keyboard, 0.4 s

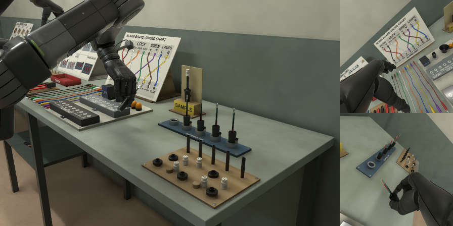R -144 297 1005, 0 100 0, 70 0 -72, 9, tips 15 29 124, 16 61 125, 6 45 62, -10 43 56, -22 42 51. L -468 93 1321, 0 100 0, -74 0 -68, 96, tips 15 12 123, 21 -106 124, 4 -106 125, -13 -107 122, -28 -104 102. Base. Camera 1197, 0 32 95, 100 0 0

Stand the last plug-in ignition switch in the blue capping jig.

R> d32 r15 w1 i11 l10 x9
